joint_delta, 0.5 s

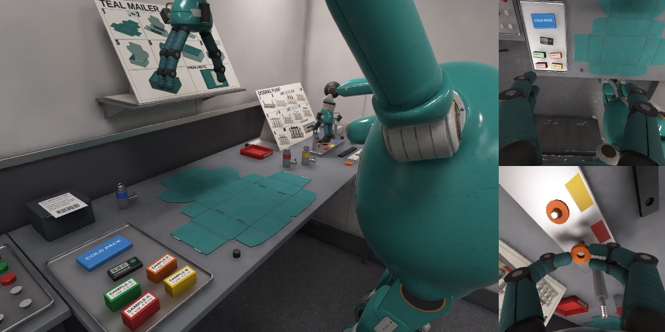R joints 57 81 -57 88 -86 73 49, 478 -426 49, 10 12 -99, -87 49 -3, 22, tips 0 -22 130, 12 17 132, -12 17 131. L joints -14 145 28 79 -39 95 -78, 396 378 398, 1 0 -100, 0 -100 0, 126, tips 0 75 145, 12 -74 147, -12 -74 147. Torso joints 487. Base. Camera -78 798 461, 57 -72 -38, -78 -62 0

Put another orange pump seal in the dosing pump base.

R495497476502493464502485t500507497i500494498m500495498 L507498500502498502502500 T499 B500500500
